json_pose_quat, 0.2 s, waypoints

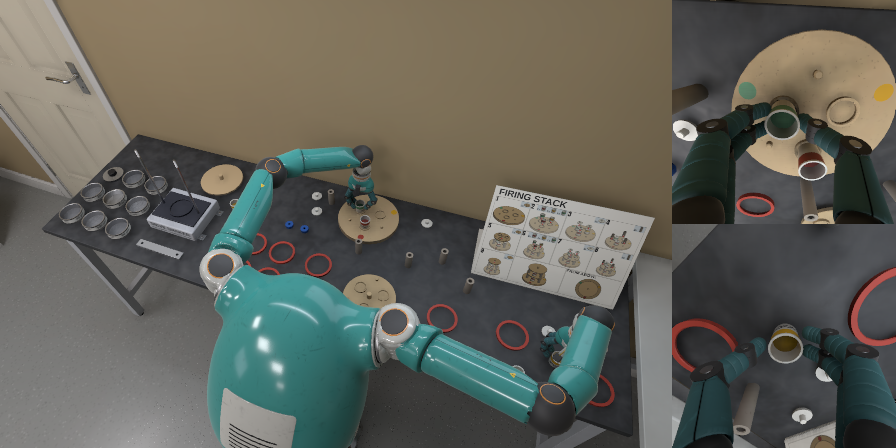R 288 -651 33, 0 0 -100, 50 87 0, 39, tips 0 -28 146, 12 28 146, -12 28 147. L 624 46 50, 0 2 -100, 0 -100 -2, 26, tips 0 22 145, 12 -22 147, -12 -21 147. Base. Camera -323 -292 1200, 57 26 -78, 37 -93 -5
{"right": {"position": [0.288, -0.651, 0.033], "rotation": [0.002, 0.259, 0.966, 0.000], "gripper": 0.039, "thumb": [0.000, -0.028, 0.146], "index": [0.012, 0.028, 0.146], "middle": [-0.012, 0.028, 0.147]}, "left": {"position": [0.624, 0.046, 0.050], "rotation": [0.012, -1.000, 0.000, -0.001], "gripper": 0.026, "thumb": [0.000, 0.022, 0.145], "index": [0.012, -0.022, 0.147], "middle": [-0.012, -0.021, 0.147]}, "base": [0.000, 0.000, 0.000]}

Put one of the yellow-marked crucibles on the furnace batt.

{"right": {"position": [0.288, -0.651, 0.032], "gripper": 0.027, "thumb": [0.000, -0.021, 0.146], "index": [0.012, 0.021, 0.147], "middle": [-0.012, 0.021, 0.147]}, "left": {"position": [0.624, 0.046, 0.048], "gripper": 0.029, "thumb": [0.000, 0.024, 0.145], "index": [0.012, -0.023, 0.147], "middle": [-0.012, -0.022, 0.147]}}
